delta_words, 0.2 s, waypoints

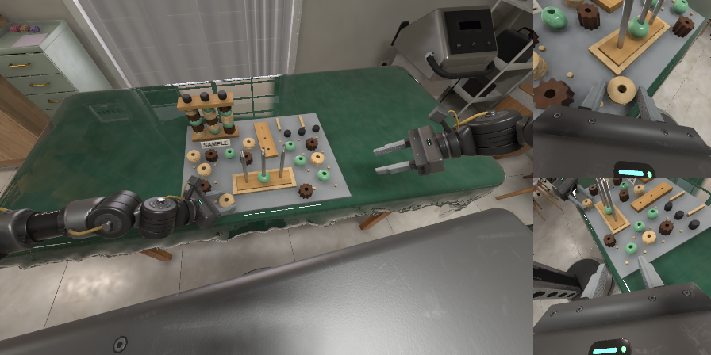R 306 421 322, -75 65 16, 20 0 98, 54. L -127 559 269, 57 64 51, 66 0 -75, 54. Camera 595, 0 84 54, 100 0 0

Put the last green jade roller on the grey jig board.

R right 0 L left 4 up 23 near 2
